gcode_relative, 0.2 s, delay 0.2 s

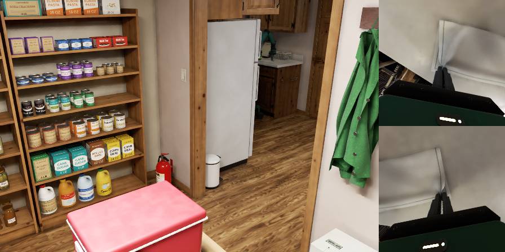R 531 -102 45, 1 0 -100, 41 -91 0, 8. L 433 118 46, 0 0 -100, 41 -91 0, 3. Base. Camera -3792 -3944 944, 53 77 -34, 82 -57 -1

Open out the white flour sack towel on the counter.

T1 G91 G1 X0.0 Y0.0 Z0.0 A0.0 B0.0 C0.0 S5.8
T2 G91 G1 X0.0 Y0.0 Z0.0 A0.0 B0.0 C0.0 S3.2
